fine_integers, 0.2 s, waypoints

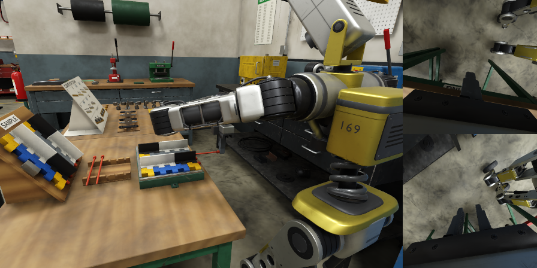R 291 -215 153, 0 0 -100, -91 41 0, 28. L 361 166 39, 0 0 -100, -99 13 0, 0. Base. Camera -355 612 412, 85 -41 -34, -43 -90 2
29139,-21487,15274,-17016,26404,-33,2766,36140,16551,3867,20669,-23595,21,0,0,0,0

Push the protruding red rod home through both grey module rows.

29037,-21469,15301,-17025,26440,-36,2766,36224,17812,3801,20677,-23591,28,0,19,12,1
